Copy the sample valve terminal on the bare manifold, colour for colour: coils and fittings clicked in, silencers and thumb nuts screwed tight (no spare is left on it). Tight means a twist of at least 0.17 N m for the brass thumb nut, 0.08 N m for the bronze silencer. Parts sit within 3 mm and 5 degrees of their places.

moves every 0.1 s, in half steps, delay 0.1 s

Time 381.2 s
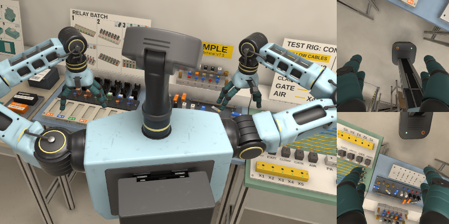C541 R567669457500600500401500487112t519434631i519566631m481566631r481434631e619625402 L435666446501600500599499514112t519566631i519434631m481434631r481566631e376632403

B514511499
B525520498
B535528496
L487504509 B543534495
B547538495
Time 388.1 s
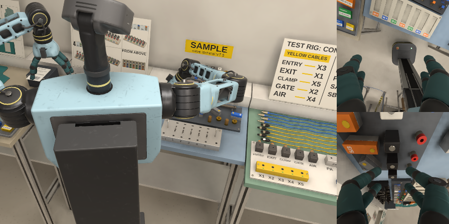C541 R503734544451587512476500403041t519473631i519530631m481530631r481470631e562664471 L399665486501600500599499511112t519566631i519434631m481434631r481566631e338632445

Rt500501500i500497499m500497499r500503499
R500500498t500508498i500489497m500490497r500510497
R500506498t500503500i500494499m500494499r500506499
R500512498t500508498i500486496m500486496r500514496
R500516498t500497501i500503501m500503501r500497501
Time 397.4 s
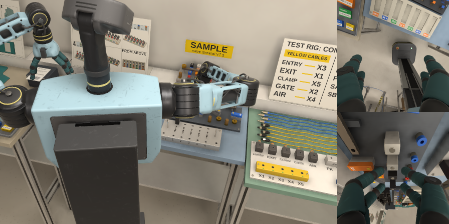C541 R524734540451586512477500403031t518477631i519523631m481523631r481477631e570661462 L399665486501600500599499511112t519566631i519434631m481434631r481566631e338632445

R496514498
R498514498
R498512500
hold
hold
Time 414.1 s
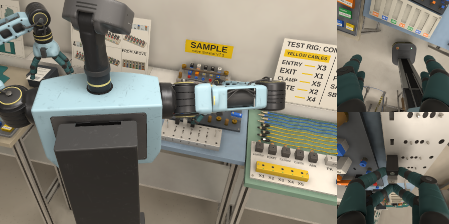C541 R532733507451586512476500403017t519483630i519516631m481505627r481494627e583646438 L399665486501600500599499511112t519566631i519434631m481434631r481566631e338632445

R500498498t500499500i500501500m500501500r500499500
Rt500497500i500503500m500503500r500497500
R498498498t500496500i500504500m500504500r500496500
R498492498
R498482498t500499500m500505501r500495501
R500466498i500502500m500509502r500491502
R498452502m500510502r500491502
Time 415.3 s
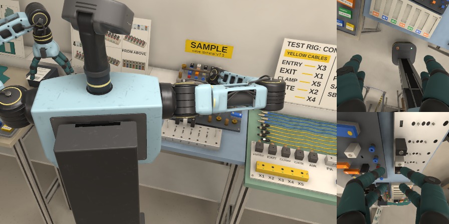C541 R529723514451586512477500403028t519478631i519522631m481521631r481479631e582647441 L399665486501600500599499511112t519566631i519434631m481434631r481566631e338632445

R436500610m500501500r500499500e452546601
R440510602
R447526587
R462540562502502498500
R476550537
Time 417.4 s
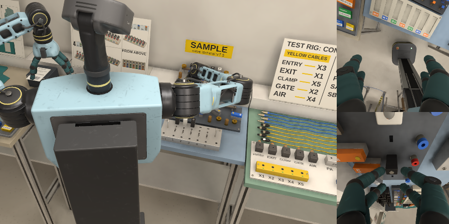C541 R514737542452587512476500403026t519479631i519521631m481521631r481479631e566664467 L399665486501600500599499511112t519566631i519434631m481434631r481566631e338632445

R500498500t500499501i500501501m500502501r500499501
Rm500502501
Rm500498501r500502501
hold
hold
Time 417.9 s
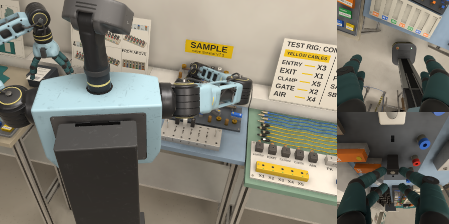C541 R514737542452587512476500403023t519481631i519519631m481519631r481482631e566664467 L399665486501600500599499511112t519566631i519434631m481434631r481566631e338632445

Rt500511496i500485495m500487495r500513495
Rt500505500i500495500m500499500r500501500
Rt500502500i500498500m500499500r500501500
Rt500510496i500483493m500488495r500512495
Rt500519491i500471485m500475486r500525486
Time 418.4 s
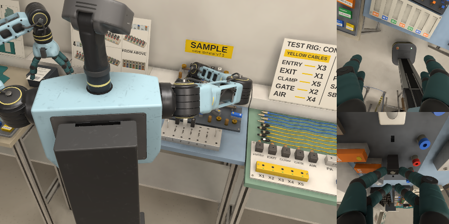C541 R514737542452587512476500403019t519483631i519518631m481511630r481489630e566664467 L399665486501600500599499511112t519566631i519434631m481434631r481566631e338632445

R500494498t500517492i500474487m500479489r500521488
R500486498t500515494i500476489m500485492r500516492
R500470498t500514495i500477490m500486493r500514493
R500452496t500513495i500478490m500487493r500513493
R505430488t500512495i500479491m500488494r500512493
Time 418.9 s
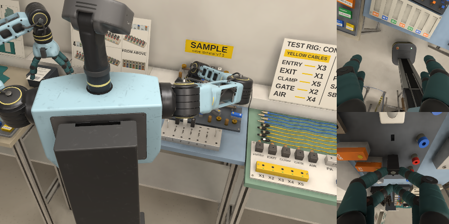C541 R514735542452587512476500403016t519485630i519517631m481506628r481495628e567663467 L399665486501600500599499511112t519566631i519434631m481434631r481566631e338632445

R517414475t500512496i500481492m500489495r500511495
R531412452t500511496m500490495r500510495
R550426427i500482492
R566450406t500510496i500483493m500491496r500509495
R576472395
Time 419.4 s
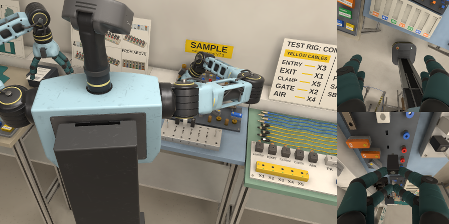C541 R519719536452587513476501403017t519484631i519517631m481506628r481495628e574655459 L398666486501600500599499511112t519566631i519434631m481434631r481566631e338632445

R580488391i500484494m500492497r500508496
R581496389t500510497m500492496
R576508395
R569526408
R550546431
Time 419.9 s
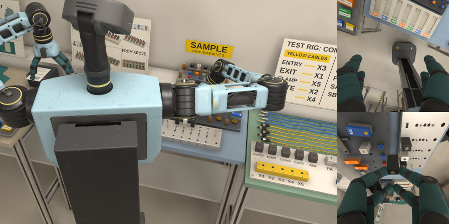C541 R535716513452587513476501403017t519484631i519517631m481506628r481495628e583643436 L399665486501600500599499511112t519566631i519434631m481434631r481566631e338632445

R530560460t500509497i500485494m500493497r500507497
R511560483t500508497i500486495m500494497r500506497
R500546496
R498528498i500487495
R498512498m500495498r500505498
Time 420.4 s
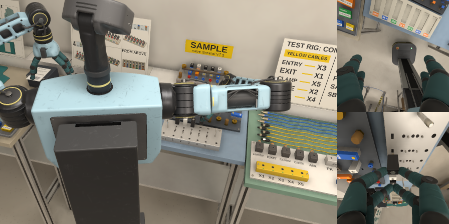C541 R542727505451587512476500403017t519484631i519517631m481506628r481494628e584642432 L399665486501600500599499511112t519566631i519434631m481434631r481566631e338632445

hold
hold
hold
hold
R498502500
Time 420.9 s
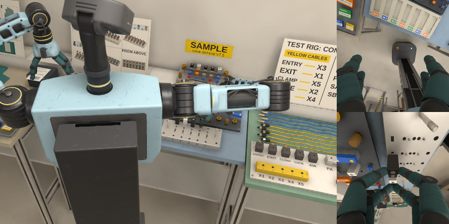C541 R542729505452587512476500403017t519484631i519517631m481506628r481494629e584642433 L399665486501600500599499511112t519566631i519434631m481434631r481566631e338632445

R496506500
R496508498
R498508498
R498508498
R498508500
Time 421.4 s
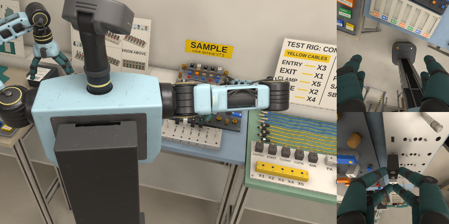C541 R541731505452587512476500403017t519484631i519517631m481506628r481494629e583643434 L399665486501600500599499511112t519566631i519434631m481434631r481566631e338632445

hold
hold
hold
R500504498
R500508498
R500514498
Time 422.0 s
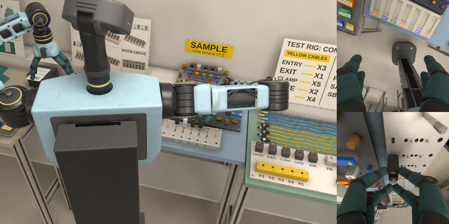C541 R541732505452587512476500403017t519484631i519517631m481506628r481494629e583644435 L399665486501600500599499511112t519566631i519434631m481434631r481566631e338632445

R498514498
hold
R498510498i500485495m500493497r500507497
Rt500509497i500483494m500491496r500509496
Rt500510497i500482493m500490495r500510495
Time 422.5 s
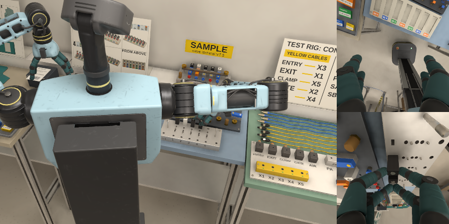C541 R541733505452587512476500403017t519484630i519517630m481506628r481494629e583644435 L398665486501600500599499511112t519566631i519434631m481434631r481566631e338632445

R498504498r500511495
R498500498
R500496498t500511496
R500492496r500510495
hold
hold
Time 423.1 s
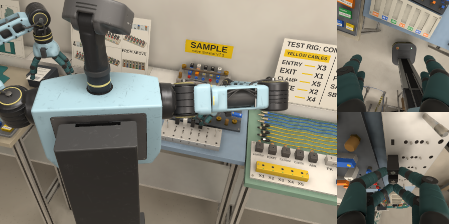C541 R541733505452587512476500403017t518484630i519517630m481506628r481495629e583644435 L399666486501600500599499511112t519566631i519434631m481434631r481566631e338633445

Rt500510497i500483494m500491496r500509496
hold
Rm500492496r500508496
R498496498t500508497i500488495m500494497r500506497
R498498498t500503499i500496499m500498499r500502499
Rt500499500i500501500m500501500r500499500
Rt500497500i500503500m500503500r500497500
Rt500495500i500505500m500505500r500495500
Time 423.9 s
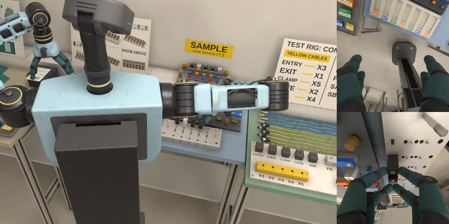C541 R541733505452587512476500403019t519483631i519518631m481507629r481494629e583644435 L399665486501600500599499511112t519566631i519434631m481434631r481566631e338632445

R498490498t500494499i500507499m500511501r500488501
R498480500t500497500i500503500m500511502r500488502
R498462498m500509502r500490502
R496448504m500506501r500494501
R490454535
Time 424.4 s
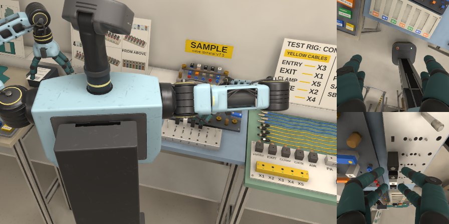C541 R541730505452587512476500403030t519477631i519523631m481518630r481482631e584643434 L399665486501600500599499511112t519566631i519434631m481434631r481566631e338632445

R482468571m500503500r500497500
R474486606
R471496622t500499500i500501500m500502500r500498500
R471512620e462556604
R472526608
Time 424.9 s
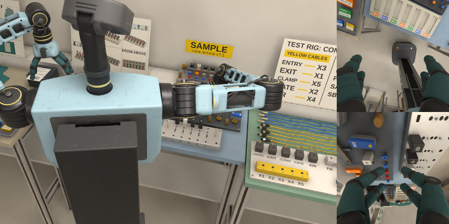C541 R538723521451587511476500403030t519477631i519523631m481523631r481477631e581649444 L399665486501600500599499511112t519566631i519434631m481434631r481566631e338632445

R481542577
R487552549
R493548522
R498536508
R500520500
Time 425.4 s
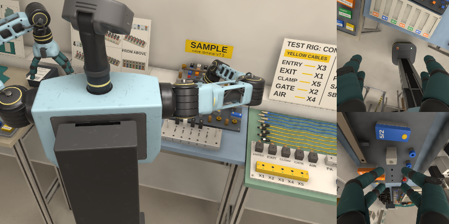C541 R534732537451587511477499403031t519476631i519524631m481524631r481477631e573658459 L399665486501600500599499511112t519566631i519434631m481434631r481566631e338632445

hold
hold
hold
R500504498
R502510498
